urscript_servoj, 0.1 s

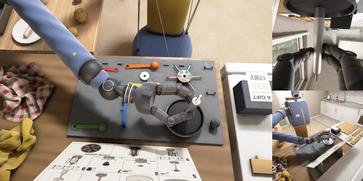R joints 87 36 -103 97 12 26 -4, 843 149 989, 6 100 0, -100 6 2, 18, tips 0 -20 175, 15 19 178, -15 20 178. Torso joints 529. Base. Camera 1040 48 1555, -37 -12 -92, -21 98 -5
servoj([1.5237, 0.6306, -1.7961, 1.6873, 0.2096, 0.4534, -0.0639])
rq_move(225)
set_thumb([0.000, -0.020, 0.175])
set_index([0.015, 0.019, 0.178])
set_middle([-0.015, 0.020, 0.178])
set_torso([0.529])
set_base([0.000, 0.000, 0.0000])

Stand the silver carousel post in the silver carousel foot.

servoj([1.5239, 0.6304, -1.7943, 1.6864, 0.2072, 0.4526, -0.0569])
rq_move(223)
set_thumb([0.000, -0.022, 0.176])
set_index([0.015, 0.021, 0.178])
set_middle([-0.015, 0.022, 0.178])
